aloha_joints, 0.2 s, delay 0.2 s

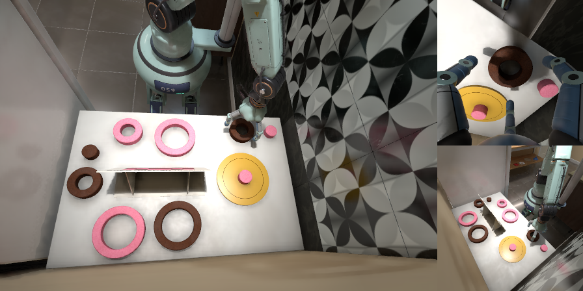R joints -45 22 125 -13 28 -34, 261 278 66, 0 0 -100, 0 100 0, 121, tips 0 -69 147, 59 34 146, -59 34 146. Torso joints 269. Base. Camera 663 33 792, -39 17 -91, 5 98 17
[-0.780, 0.383, 2.180, -0.223, 0.487, -0.596, 0.85, 0.000, -0.069, 0.147, 0.059, 0.034, 0.146, -0.059, 0.034, 0.146, 0.269, 0.000, 0.000, 0.000]

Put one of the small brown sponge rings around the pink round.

[-0.777, 0.414, 2.180, -0.230, 0.457, -0.590, 0.88, 0.000, -0.071, 0.147, 0.061, 0.035, 0.146, -0.061, 0.036, 0.146, 0.269, 0.000, 0.000, 0.000]
